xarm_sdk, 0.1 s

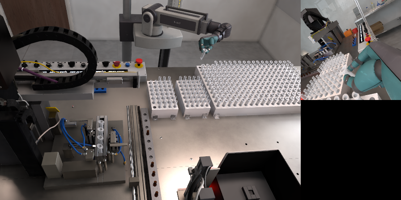R 515 229 176, 90 -28 -34, -28 -96 4, 0, tips 15 39 121, 16 61 122, 7 32 70, -8 28 64, -17 31 56. Camera 1540 -258 822, -70 14 -70, 12 99 8
arm.set_servo_cartesian([514.6, 228.6, 176.5, 172.7, -69.7, -9.4])
arm.set_gripper_position(0)
arm.move_thumb(14.9, 38.9, 121.3)
arm.move_index(16.1, 61.4, 122.1)
arm.move_middle(6.9, 32.2, 69.9)
arm.move_ring(-8.0, 28.5, 64.1)
arm.move_little(-17.3, 31.3, 56.4)

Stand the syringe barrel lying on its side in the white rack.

arm.set_servo_cartesian([503.4, 252.8, 159.4, 183.8, -77.1, -16.1])
arm.set_gripper_position(2)
arm.move_thumb(16.5, 52.7, 115.8)
arm.move_index(17.4, 48.7, 118.5)
arm.move_middle(6.9, 32.1, 69.7)
arm.move_ring(-8.1, 28.3, 63.1)
arm.move_little(-16.9, 31.4, 57.0)
